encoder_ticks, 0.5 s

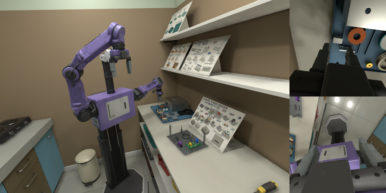R joints 169 8 52 61 58 -163 117, 351 -74 598, 0 0 -100, 0 -100 0, 94. L joints 151 72 -117 63 83 -83 -53, -113 777 93, 0 0 -100, 84 -55 0, 40. Torso joints 786. Base. Camera 975 -497 682, -70 65 -30, 70 71 -8
3974,2140,2639,2738,2711,191,3382,94,3767,2870,720,2763,2992,1106,1443,40,786,0,0,2048

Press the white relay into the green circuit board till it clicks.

3975,2139,2639,2737,2713,190,3383,94,3760,2904,759,2754,2973,1165,1427,40,786,0,0,2048
